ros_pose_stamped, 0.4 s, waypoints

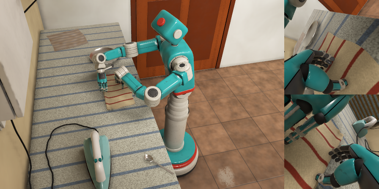R 460 18 26, 0 0 -100, -2 100 0, 40, tips 10 6 82, 14 56 83, 3 56 83, -8 56 80, -18 55 73. L 365 15 27, 0 0 -100, -1 100 0, 40, tips 10 -6 82, 14 -55 82, 3 -56 82, -8 -56 80, -18 -54 73. Camera 531 1180 994, -18 -73 -66, -97 23 1
right_pose: {position: {x: 0.4596, y: 0.0184, z: 0.0256}, orientation: {x: 0.008, y: -1.000, z: -0.002, w: 0.002}}
right_gripper: {position: 0.0399}
right_thumb: {thumb_x: 0.0100, thumb_y: 0.0059, thumb_z: 0.0823}
right_index: {index_x: 0.0139, index_y: 0.0558, index_z: 0.0826}
right_middle: {middle_x: 0.0026, middle_y: 0.0556, middle_z: 0.0826}
right_ring: {ring_x: -0.0081, ring_y: 0.0557, ring_z: 0.0801}
right_little: {little_x: -0.0178, little_y: 0.0554, little_z: 0.0730}
left_pose: {position: {x: 0.3647, y: 0.0147, z: 0.0265}, orientation: {x: -0.005, y: 1.000, z: -0.001, w: 0.001}}
left_gripper: {position: 0.0397}
left_thumb: {thumb_x: 0.0102, thumb_y: -0.0060, thumb_z: 0.0818}
left_index: {index_x: 0.0139, index_y: -0.0553, index_z: 0.0825}
left_middle: {middle_x: 0.0027, middle_y: -0.0560, middle_z: 0.0824}
left_ring: {ring_x: -0.0084, ring_y: -0.0560, ring_z: 0.0800}
left_little: {little_x: -0.0179, little_y: -0.0545, little_z: 0.0732}

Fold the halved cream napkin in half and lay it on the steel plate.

right_pose: {position: {x: 0.4571, y: 0.0176, z: 0.0074}, orientation: {x: 0.006, y: -1.000, z: -0.001, w: 0.001}}
right_gripper: {position: 0.0407}
right_thumb: {thumb_x: 0.0101, thumb_y: 0.0058, thumb_z: 0.0819}
right_index: {index_x: 0.0138, index_y: 0.0556, index_z: 0.0822}
right_middle: {middle_x: 0.0027, middle_y: 0.0556, middle_z: 0.0822}
right_ring: {ring_x: -0.0083, ring_y: 0.0556, ring_z: 0.0804}
right_little: {little_x: -0.0181, little_y: 0.0572, little_z: 0.0718}
left_pose: {position: {x: 0.3650, y: 0.0144, z: 0.0088}, orientation: {x: -0.007, y: 1.000, z: -0.001, w: 0.001}}
left_gripper: {position: 0.0409}
left_thumb: {thumb_x: 0.0103, thumb_y: -0.0058, thumb_z: 0.0824}
left_index: {index_x: 0.0139, index_y: -0.0561, index_z: 0.0823}
left_middle: {middle_x: 0.0027, middle_y: -0.0569, middle_z: 0.0831}
left_ring: {ring_x: -0.0078, ring_y: -0.0558, ring_z: 0.0799}
left_little: {little_x: -0.0182, little_y: -0.0562, little_z: 0.0724}
